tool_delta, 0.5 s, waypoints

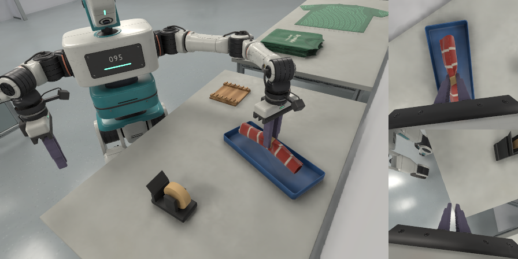R -442 532 536, 4 100 -8, 45 -9 -89, 12. L 206 585 630, 0 100 0, -84 0 -54, 18. Base. Camera 659, -5 63 77, 100 8 0

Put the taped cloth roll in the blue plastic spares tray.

R500500500 L503499514500500500492 B500500500
